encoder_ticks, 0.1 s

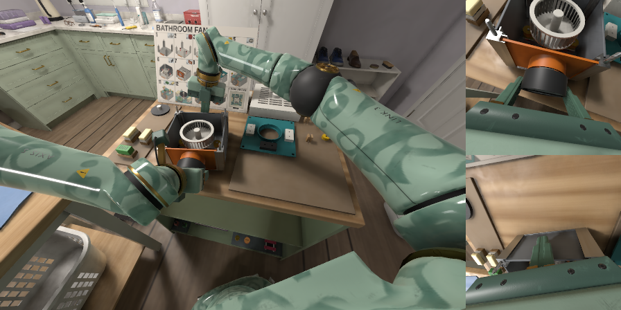R joints 102 8 -84 45 -117 104 24, 660 -61 925, 0 22 -98, -34 -92 -21, 0. L joints 116 20 -112 135 72 -90 132, 443 22 903, 60 -22 -77, -35 -94 -1, 77. Torso joints 233. Base. Head -17 50. Camera 186 -22 1262, 61 -19 -77, -29 -96 0
3211,2138,1096,2560,712,3235,2321,0,3367,2280,772,3583,2871,1020,3552,77,233,0,0,2048,1855,2618

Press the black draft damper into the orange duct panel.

3211,2138,1096,2560,712,3235,2321,0,3366,2280,772,3580,2869,1022,3548,68,233,0,0,2048,1856,2618
